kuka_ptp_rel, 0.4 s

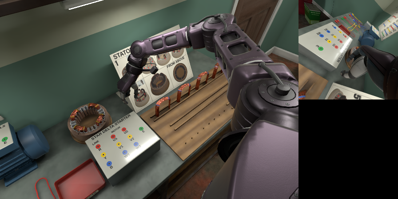R joints 84 72 -104 86 124 -54 -64, 452 -326 158, -9 -2 -100, 44 89 -6, 20, tips 12 17 104, 13 62 106, 6 37 62, -8 34 56, -18 33 50. Torso joints 741. Base. Camera 161 58 674, 32 -59 -74, -90 -43 -4

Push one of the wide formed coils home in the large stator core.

PTP_REL {A1 -1.47, A2 0.36, A3 1.84, A4 -2.94, A5 0.97, A6 -9.86, A7 -15.69}
